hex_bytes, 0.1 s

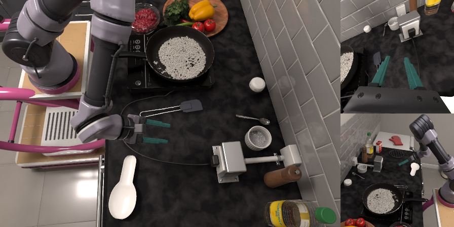R 4 681 237, 76 64 12, -15 36 -92, 41. Camera 1731, 3 91 41, 100 -3 0

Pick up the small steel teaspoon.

85F77290C7D77F67F7889
